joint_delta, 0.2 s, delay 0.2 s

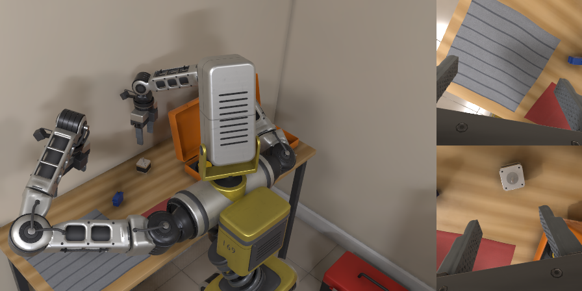R joints 125 9 -134 71 137 -73 14, 521 -86 175, 0 0 -100, 44 -90 0, 66. L joints 119 64 -83 115 -75 111 -107, 370 286 288, 19 7 -98, 34 -94 0, 110. Torso joints 319. Base. Camera -605 719 1208, 55 -57 -61, -69 -72 6

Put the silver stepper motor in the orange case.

R459515535498447500520500 B500500500
